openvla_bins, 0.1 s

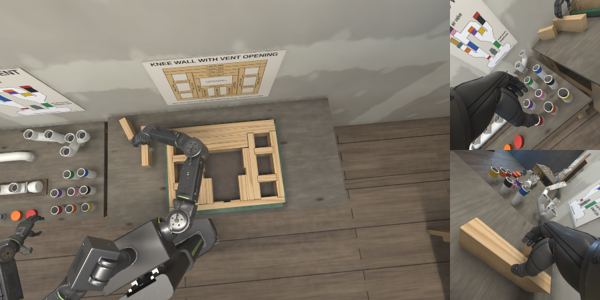R -471 -30 1386, 1 21 98, -100 10 -1, 48, tips 12 9 104, 17 70 106, 3 70 105, -10 70 102, -23 72 92. L -886 364 1166, 1 20 98, 1 98 -20, 48, tips 13 -9 104, 18 -70 105, 3 -69 105, -10 -70 102, -23 -72 92. Base. Camera 1460, 0 -20 -98

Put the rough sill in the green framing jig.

128 128 128 128 128 128 151 128 128 128 128 128 128 128 128 128 128 128 128 128 128 128 128 128 128 128 128 128 153 128 128 128 128 128 128 128 128 128 128 128 128 128 128 128 128 128 128
